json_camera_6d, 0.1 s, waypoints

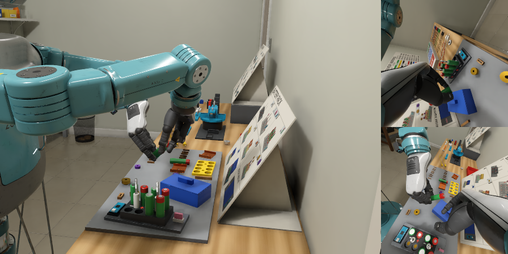R -56 49 806, -40 90 15, 37 1 93, 15, tips 15 26 124, 15 68 125, 6 43 74. L -97 70 888, 48 84 23, 4 -28 96, 6, tips 15 -32 124, 16 -61 126, 7 -44 64. Camera 442, 2 -96 -28
{"right": {"position": [-0.056, 0.049, 0.806], "rotation": [-0.838, -0.430, 0.334, 0.366, 0.009, 0.931], "gripper": 0.015, "thumb": [0.015, 0.026, 0.124], "index": [0.015, 0.068, 0.125], "middle": [0.006, 0.043, 0.074]}, "left": {"position": [-0.097, 0.070, 0.888], "rotation": [-0.874, 0.454, 0.172, 0.041, -0.283, 0.958], "gripper": 0.006, "thumb": [0.015, -0.032, 0.124], "index": [0.016, -0.061, 0.126], "middle": [0.007, -0.044, 0.064]}}

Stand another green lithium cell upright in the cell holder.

{"right": {"position": [-0.048, 0.036, 0.822], "rotation": [-0.704, -0.504, 0.501, 0.507, 0.138, 0.851], "gripper": 0.016, "thumb": [0.016, 0.026, 0.124], "index": [0.015, 0.067, 0.125], "middle": [0.006, 0.044, 0.074]}, "left": {"position": [-0.097, 0.070, 0.888], "rotation": [-0.879, 0.446, 0.166, 0.040, -0.279, 0.959], "gripper": 0.000, "thumb": [0.016, -0.040, 0.122], "index": [0.017, -0.053, 0.124], "middle": [0.007, -0.045, 0.065]}}
